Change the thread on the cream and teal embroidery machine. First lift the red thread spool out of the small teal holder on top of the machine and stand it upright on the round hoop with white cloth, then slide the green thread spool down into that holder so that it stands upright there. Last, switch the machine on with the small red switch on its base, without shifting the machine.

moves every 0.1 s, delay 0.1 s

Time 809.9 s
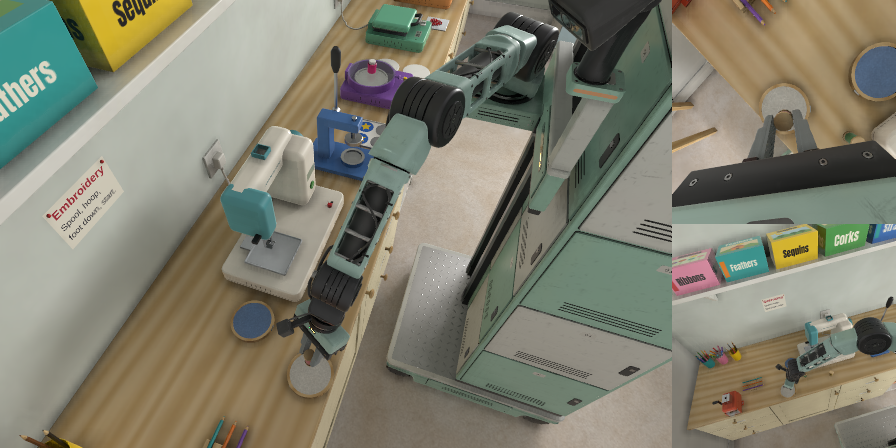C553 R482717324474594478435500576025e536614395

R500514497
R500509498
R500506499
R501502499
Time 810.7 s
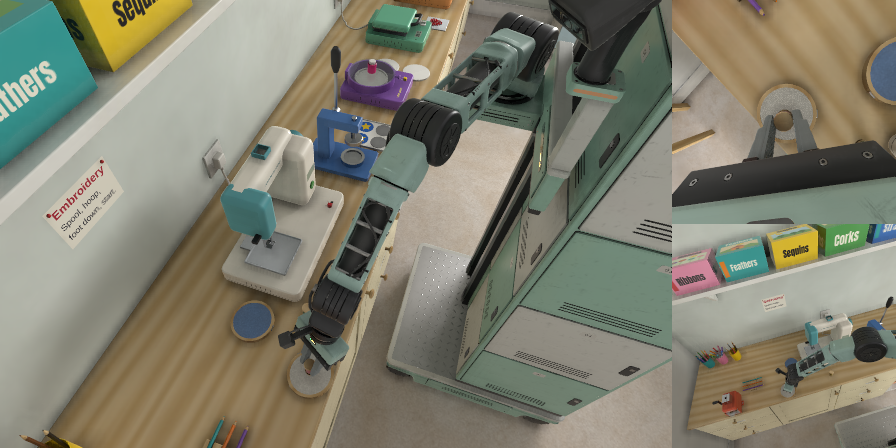C553 R481723323474594478435500576025e537620394

hold
R500499501
hold
hold
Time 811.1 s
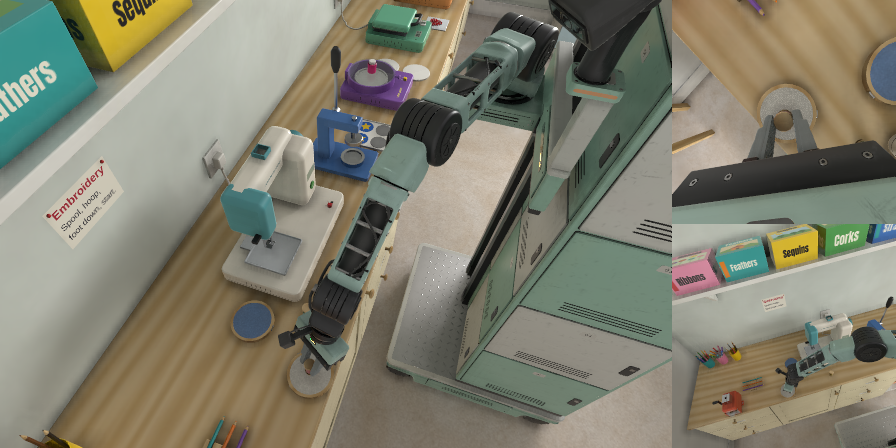C553 R481723323474594478435500576025e536620394

hold
R500500500
R500502500
R501505500
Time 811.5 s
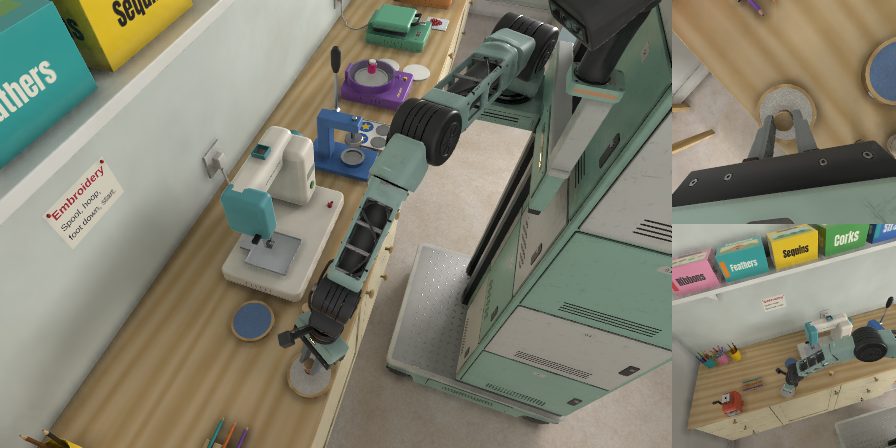C553 R481723323474594478435500576025e536620394

R501507500
R501508500
R500507499
R501507499
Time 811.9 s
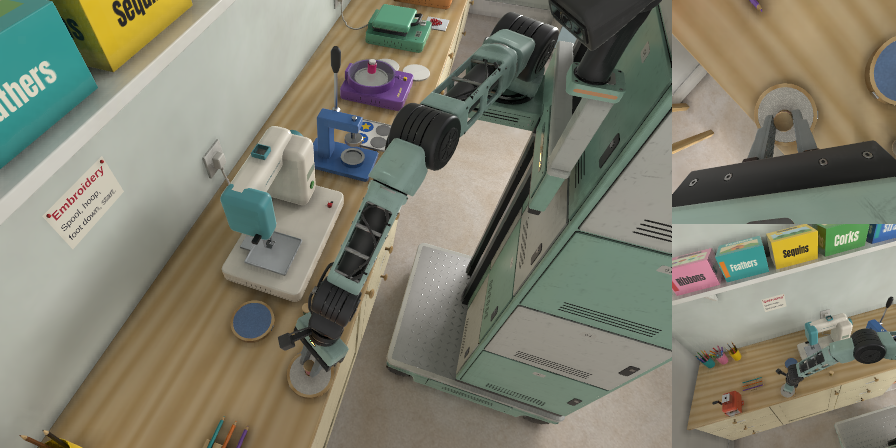C553 R481726323474594478435500576025e537624394

R501507499
R500505499
hold
R501501500
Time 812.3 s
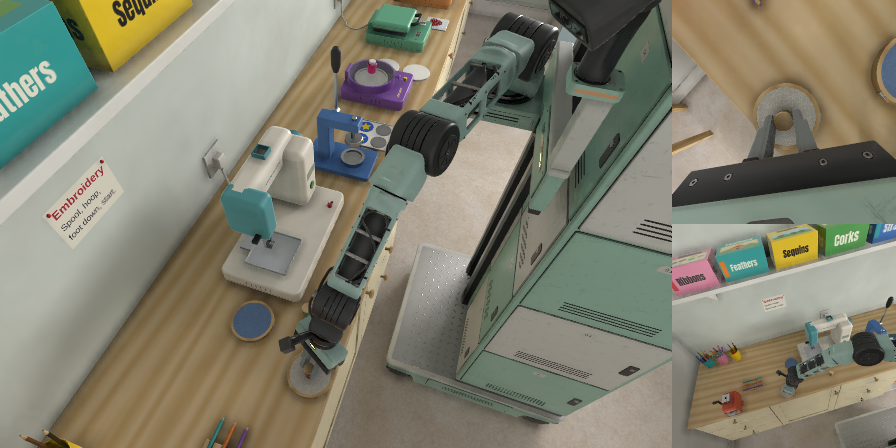C553 R481728322474594478435500576025e537627394

hold
hold
R501500501500500500527
hold
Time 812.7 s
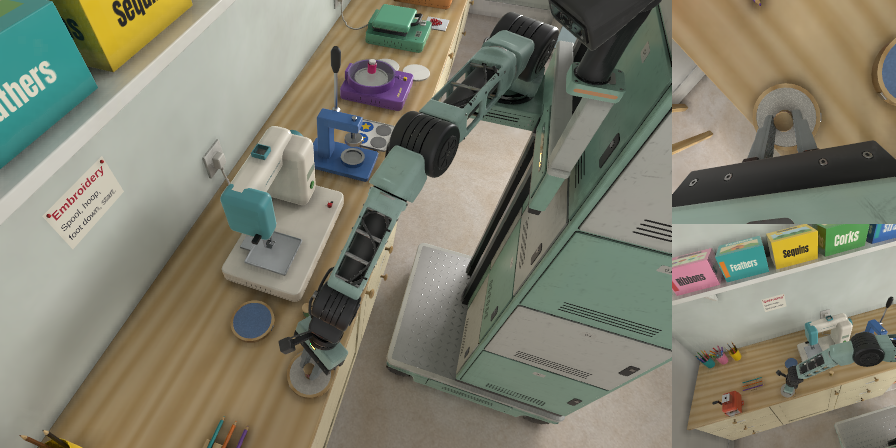C553 R481728322474594478435500576025e537627394

hold
hold
hold
hold
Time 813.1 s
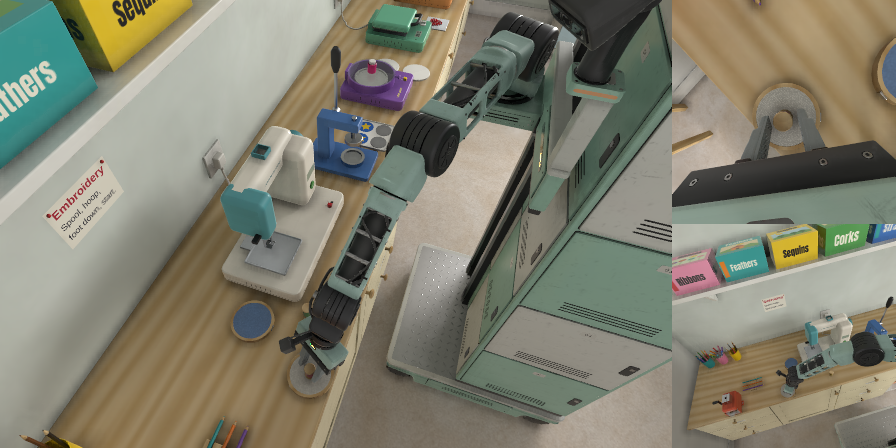C553 R481729323474594478435500576052e537627394

hold
hold
hold
R500498500
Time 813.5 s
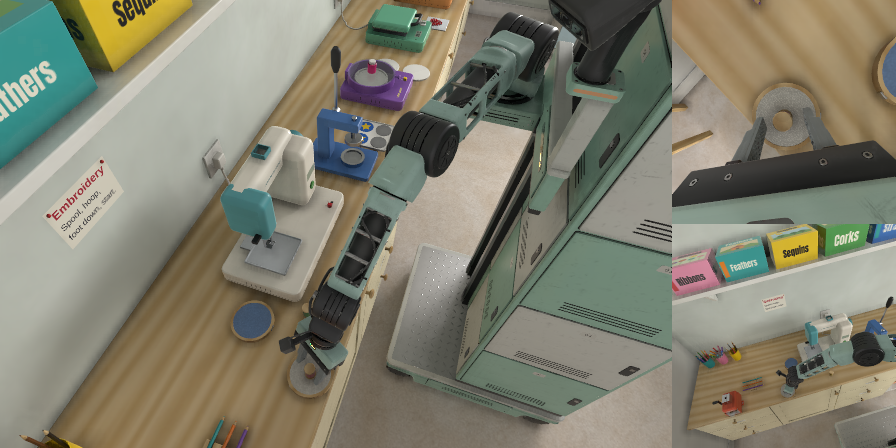C553 R481729323474594478435500576052e537627394

R501497500
R501496500
R501495500
R500494501
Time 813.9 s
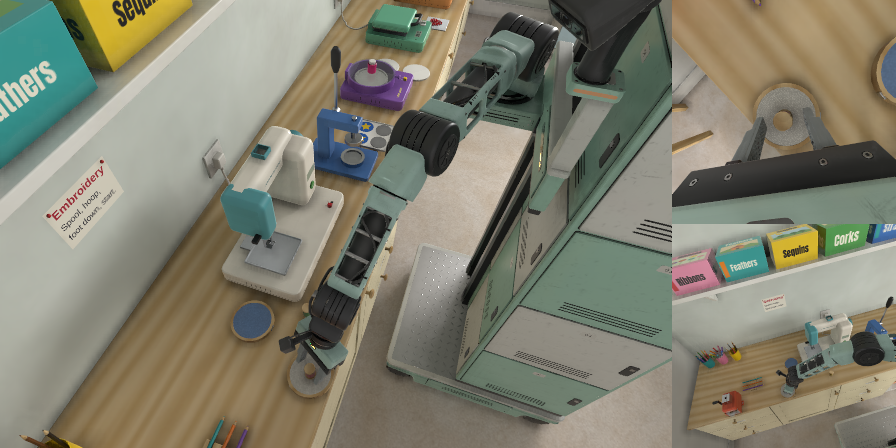C553 R481728323474594478435500576052e537626394

R500492501
R500491501
R501490500
R501490501
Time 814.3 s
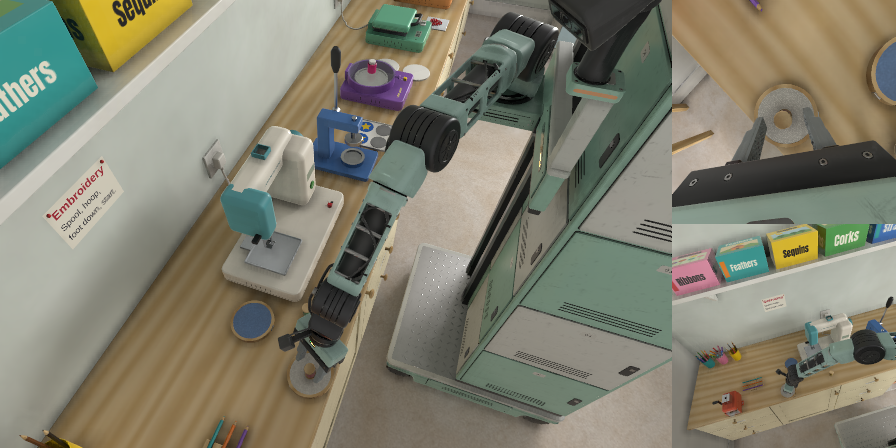C553 R481725323474594478435500576052e537622394

R501489501
R501489502
R501489503
R501487503
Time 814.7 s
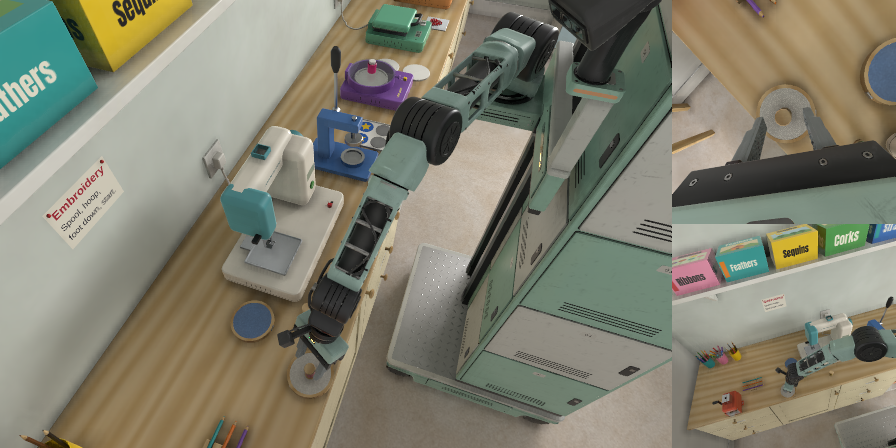C553 R481721323474594478435500576052e536617395

R502487505500502500500
R502486506500504500500
R502487508500507500500
R502488511500509500500
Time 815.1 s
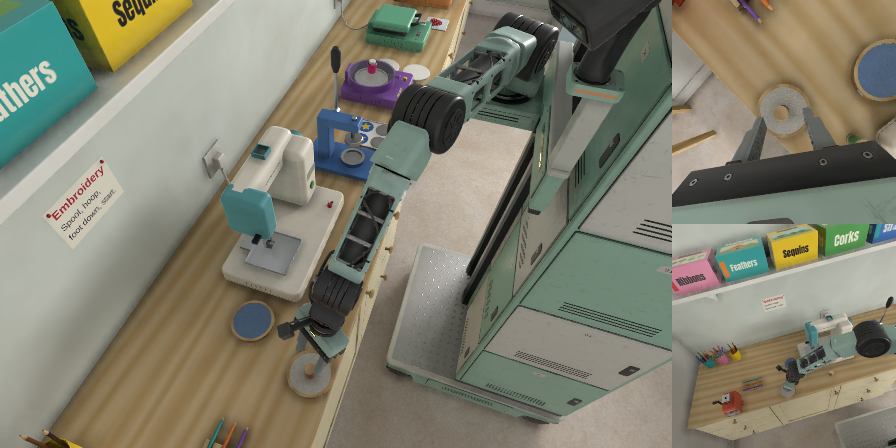C553 R481716325473594479438500579052e537610395

R502489514500511500500
R502491515500512500500
R501493516500514500500
R501494517500516500500
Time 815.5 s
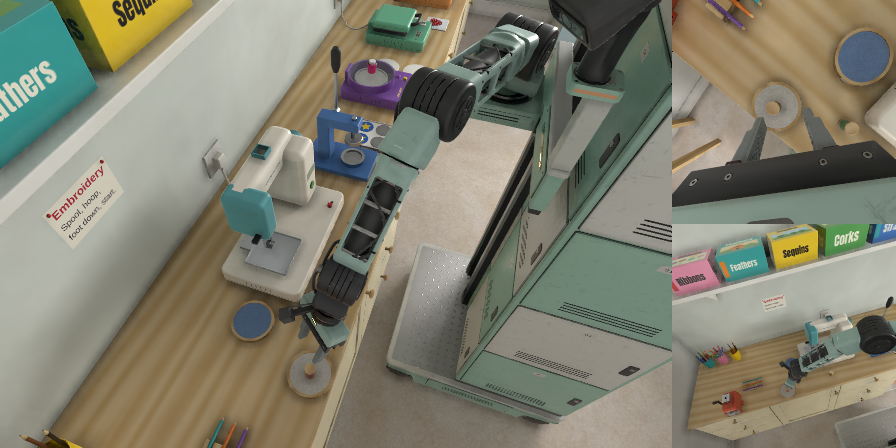C553 R482712331470594483451500587052e540603394

R501495518500517500500
R501497518501518500500
R501498519501519500500
R501499519500519500500
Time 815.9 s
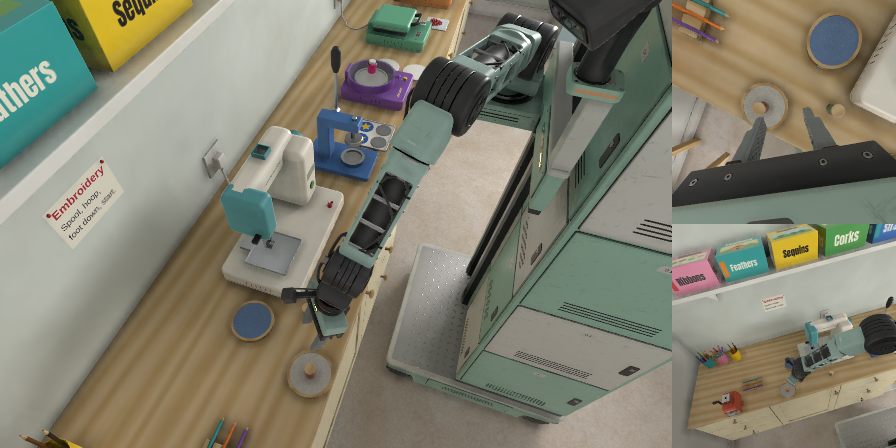C553 R482711338467594491474500597052e544599391

R501501520500519500500
R501502519500519500500
R501503518500518500500
R500504516500517500500
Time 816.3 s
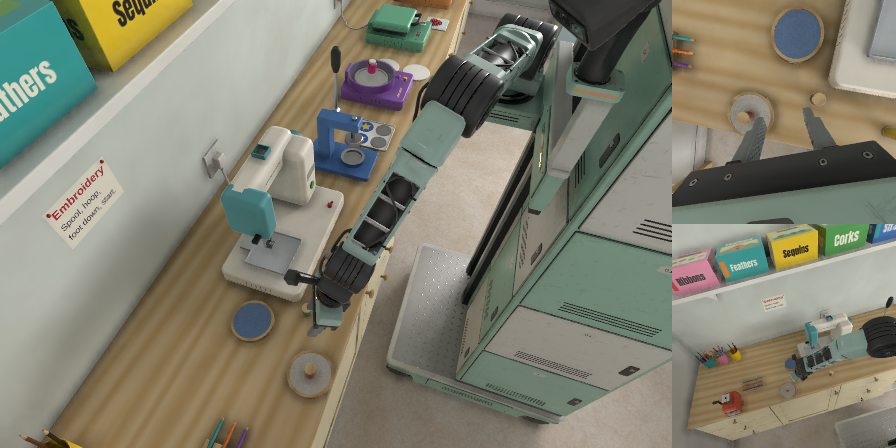C553 R482711346466594500501500600052e548598389

R500505516501516500500
R500507516501515500500
R499508515500512500500
R498510513500510500500
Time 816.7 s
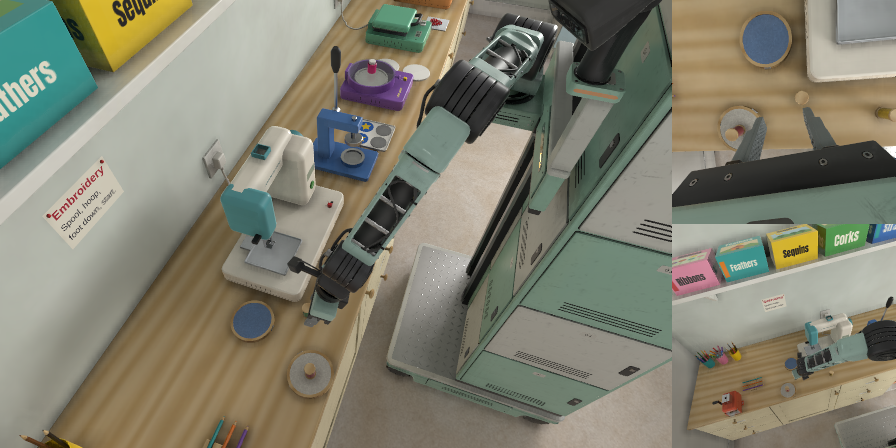C553 R482714352467594508523500597052e549601388

R498511512500508500500
R499512510500506500500
R498512509
R497512507
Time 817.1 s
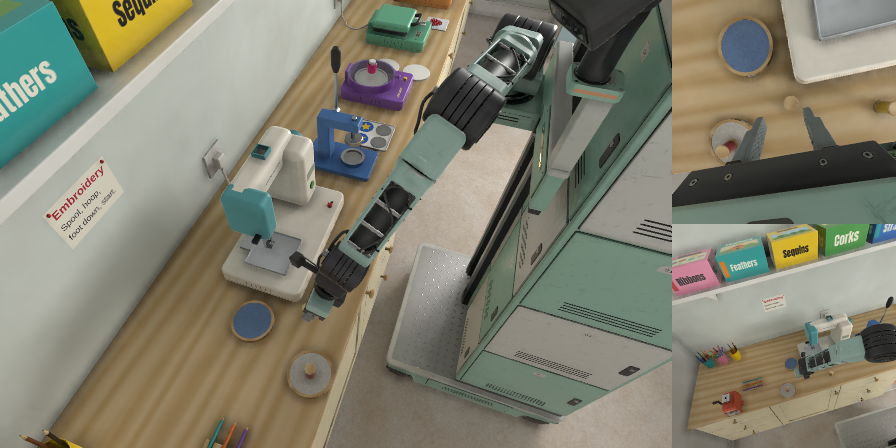C553 R481719357468594511533500594052e548604388

R497511505
R498511504
R498510504500501500500
R497509503
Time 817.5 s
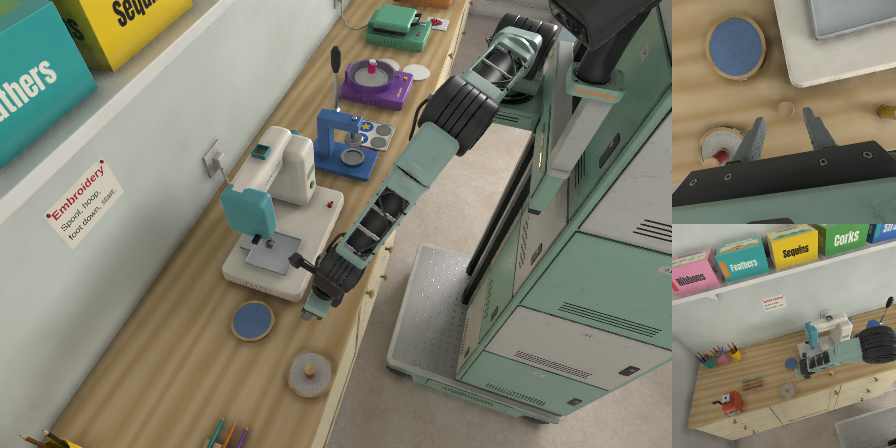C553 R480724359468594511533500594052e546608388

R497508502
R498508502
R499507501
R499507502
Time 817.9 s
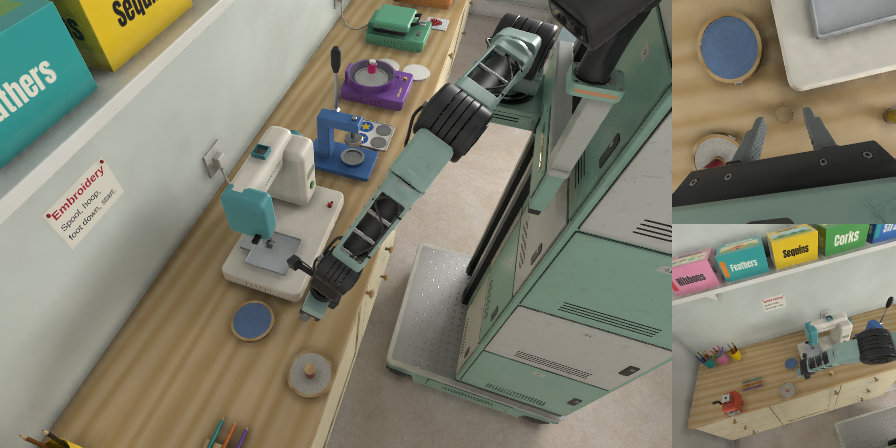C553 R479727360468594512534500594052e545611389

R499506502
R498505501
R498504500
R499504501
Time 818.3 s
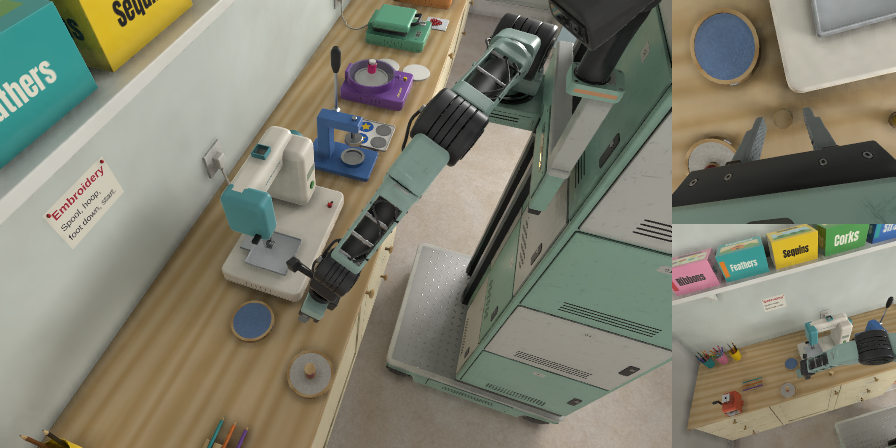C553 R478730360468594512534500594052e544614389

R500502501
R500501501
R500500500
hold
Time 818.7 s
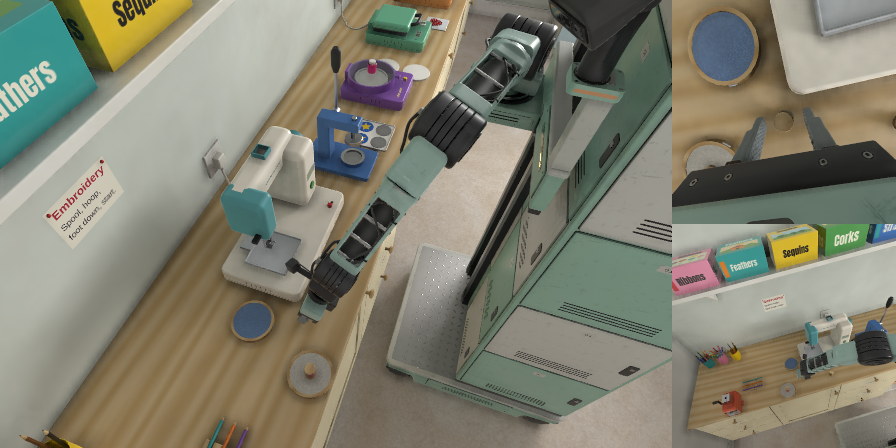C553 R477731360468594512534500594052e544615389

hold
hold
R501499500500500501497
hold
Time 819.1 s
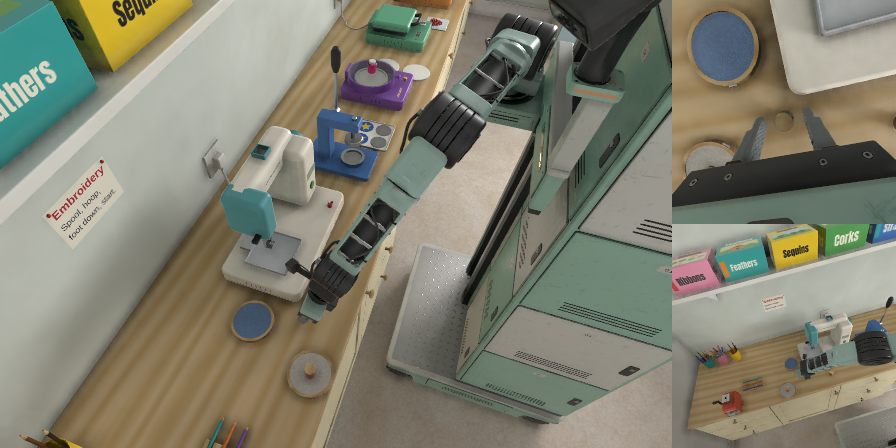C553 R477731360468594511534500594052e544615389

hold
hold
hold
R500500500500500500497
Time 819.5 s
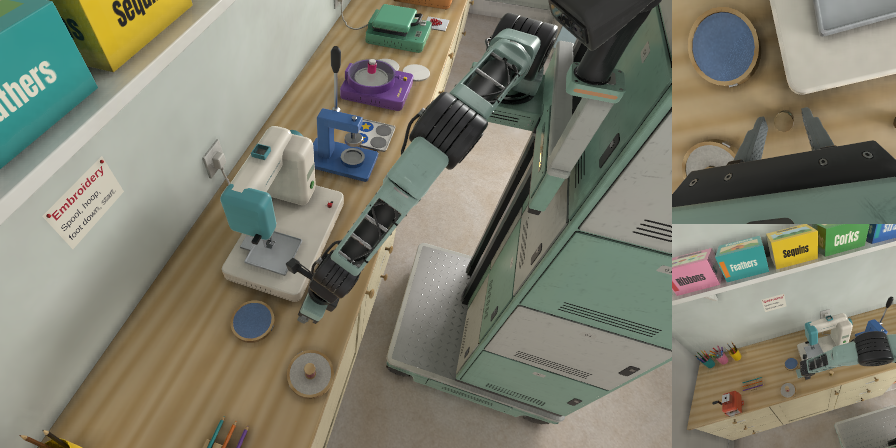C553 R478731360467594512534500594049e544615389

hold
R501499501500500500497
R501499500
R501499500500500500497
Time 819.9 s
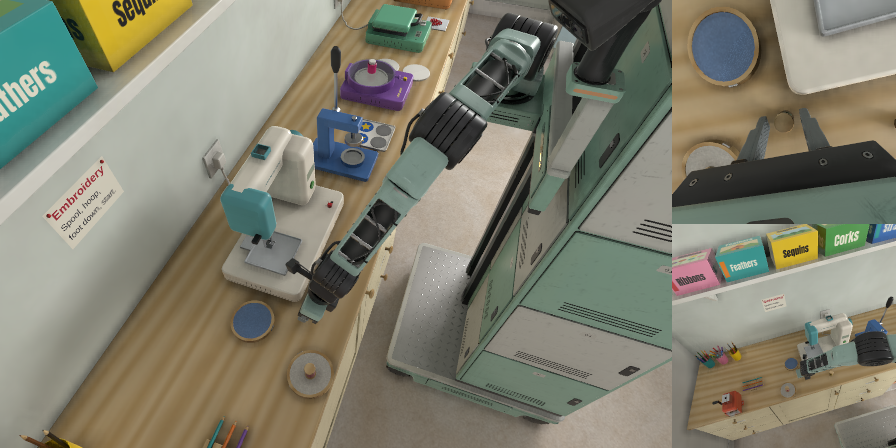C553 R478731360467594512534500594043e544615389

hold
R500499500500500500497
R500499500
R500499500500500500497
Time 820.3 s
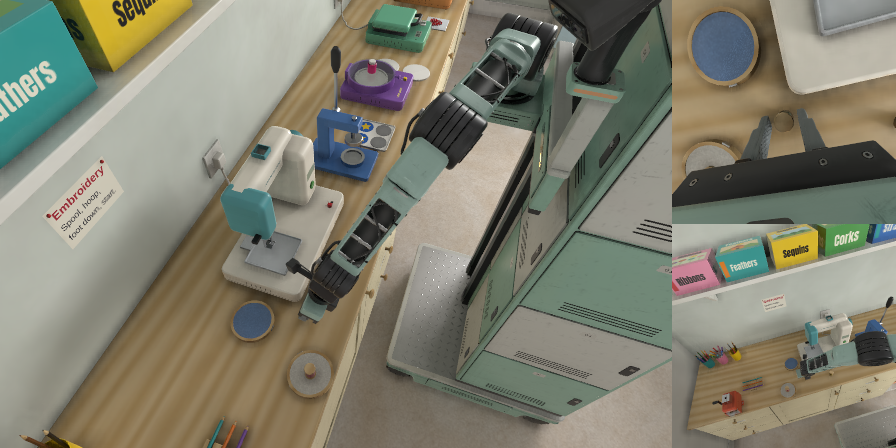C553 R477731360467594512534500594037e544615389

hold
R501499500500500500497
hold
R501499500500500500497
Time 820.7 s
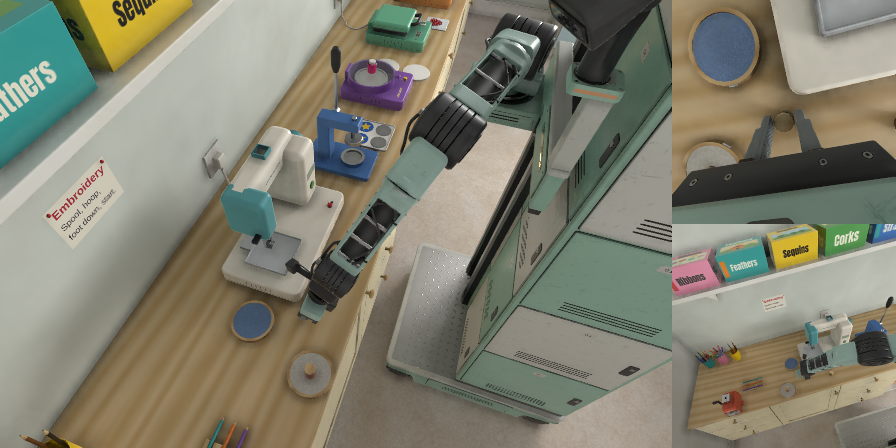C553 R477731360468594512534500594031e544615389

hold
R500500501500500500497
hold
R501500501500500500497
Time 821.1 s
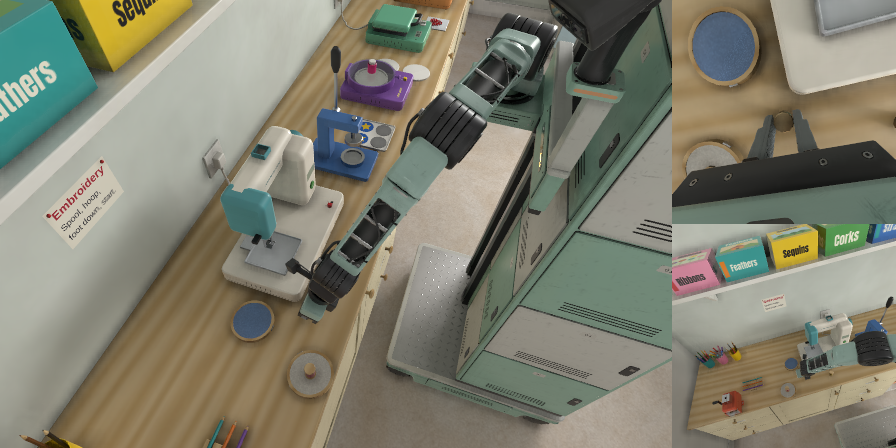C553 R477731360468594512534500594026e544615389

hold
R501500500500500500497
hold
hold
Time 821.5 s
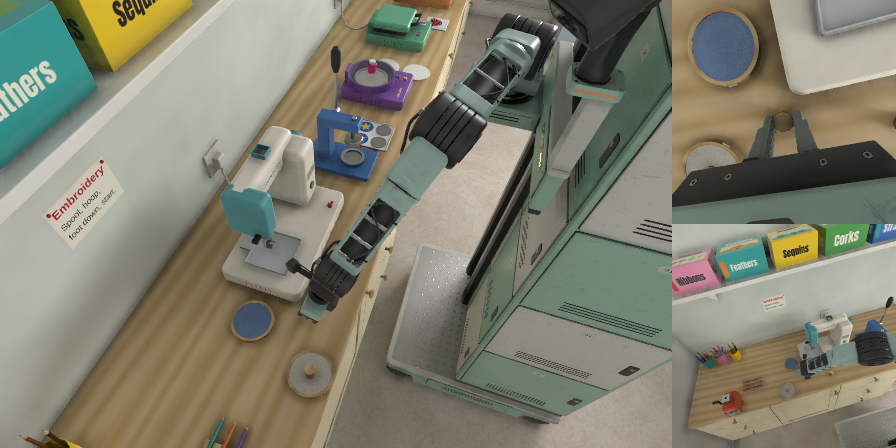C553 R477731360468594512534500594025e544615389

R500498500
R500495500e497495503
R501490501
R501486501
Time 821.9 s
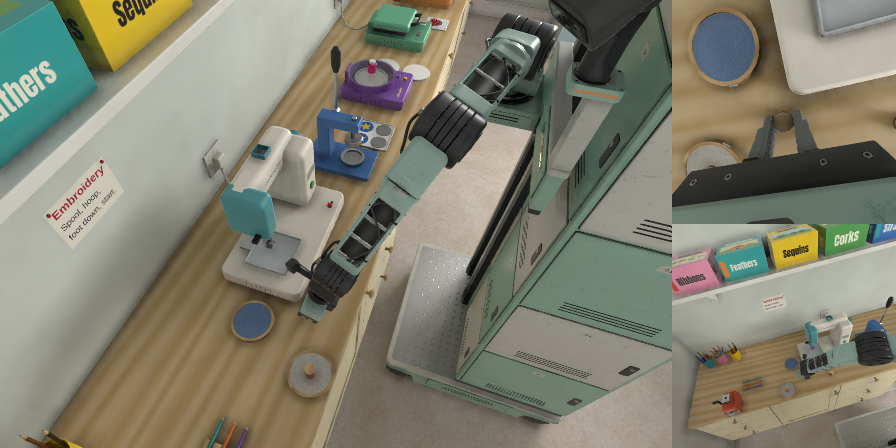C553 R477730360468594512534500594025e543613389

R501481500
R501478502
R502474503
R503471505
